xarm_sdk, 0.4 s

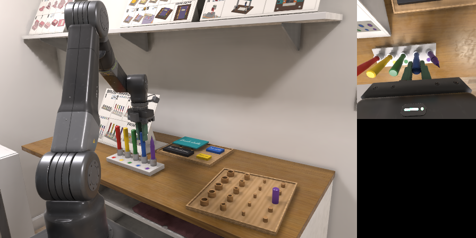R 523 235 135, 0 0 -100, 1 -100 0, 20. Base. Camera -267 -615 529, 74 61 -27, 63 -78 -4
arm.set_servo_cartesian([523.3, 235.4, 135.3, 179.9, 0.0, 0.3])
arm.set_gripper_position(153)
base.move(0.0, 0.0, 0.0)

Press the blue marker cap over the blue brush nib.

arm.set_servo_cartesian([522.3, 235.6, 140.6, 180.0, 0.1, 0.3])
arm.set_gripper_position(0)
